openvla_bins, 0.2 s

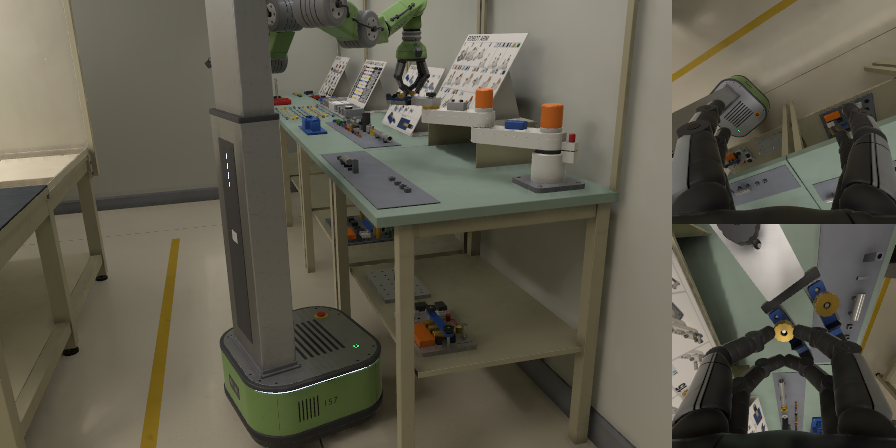R 238 -431 1892, 3 92 39, -98 10 -16, 18, tips 18 -17 146, 18 17 146, -18 6 142, -18 -6 142. L -382 -462 2172, 5 95 30, 27 -30 91, 126, tips 18 74 147, 18 -74 147, -18 -74 147, -18 74 147. Base. Camera 1196, -4 -95 -30

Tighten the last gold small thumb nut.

128 128 128 128 131 129 6 129 129 128 128 127 128 128 128 128 128 128 128 128 128 128 128 128 128 255 128 128 128 128 128 128 128 128 128 128 128 128 128 128 128
